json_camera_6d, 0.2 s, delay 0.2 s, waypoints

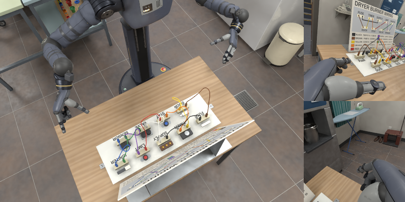R -312 81 937, 50 74 45, -70 65 -30, 72, tips 15 -12 123, 15 106 124, 6 43 74, -10 41 66, -22 40 60. L 352 -271 1240, -74 52 43, -27 -81 53, 82, tips 67 -27 118, 24 -125 114, 4 -124 122, -13 -117 118, -29 -106 102. Camera 1131, -4 -46 -89
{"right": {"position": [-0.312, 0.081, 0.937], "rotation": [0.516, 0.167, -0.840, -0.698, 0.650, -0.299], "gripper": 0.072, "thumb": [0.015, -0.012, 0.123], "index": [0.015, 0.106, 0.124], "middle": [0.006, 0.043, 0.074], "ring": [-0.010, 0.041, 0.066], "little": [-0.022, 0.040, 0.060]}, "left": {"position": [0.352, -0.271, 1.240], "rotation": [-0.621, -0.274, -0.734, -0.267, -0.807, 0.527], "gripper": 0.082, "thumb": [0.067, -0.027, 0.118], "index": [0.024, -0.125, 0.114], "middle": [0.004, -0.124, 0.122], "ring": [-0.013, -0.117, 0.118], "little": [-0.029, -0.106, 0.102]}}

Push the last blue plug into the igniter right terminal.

{"right": {"position": [-0.312, 0.082, 0.938], "rotation": [0.516, 0.164, -0.841, -0.695, 0.653, -0.300], "gripper": 0.071, "thumb": [0.015, -0.012, 0.123], "index": [0.015, 0.105, 0.124], "middle": [0.006, 0.044, 0.073], "ring": [-0.010, 0.041, 0.066], "little": [-0.022, 0.040, 0.060]}, "left": {"position": [0.352, -0.272, 1.240], "rotation": [-0.622, -0.275, -0.733, -0.267, -0.806, 0.529], "gripper": 0.032, "thumb": [0.061, -0.101, 0.076], "index": [0.027, -0.143, 0.097], "middle": [0.004, -0.148, 0.108], "ring": [-0.017, -0.142, 0.099], "little": [-0.040, -0.124, 0.084]}}
